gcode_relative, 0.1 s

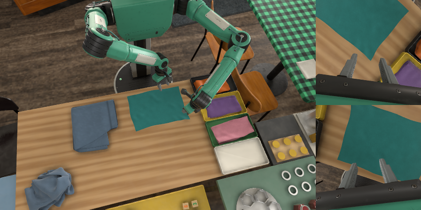R 446 44 154, 22 11 -97, 46 -89 0, 50. L 621 138 154, -23 -12 -96, -46 89 0, 50. Base. Camera 1044 -190 1293, -39 13 -91, 25 97 3

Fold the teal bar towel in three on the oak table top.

T1 G91 G1 X-5.6 Y11.3 Z-6.3 A0.0 B0.1 C-3.6 S49.9
T2 G91 G1 X-0.4 Y-0.5 Z-6.9 A0.0 B0.1 C-3.7 S49.9
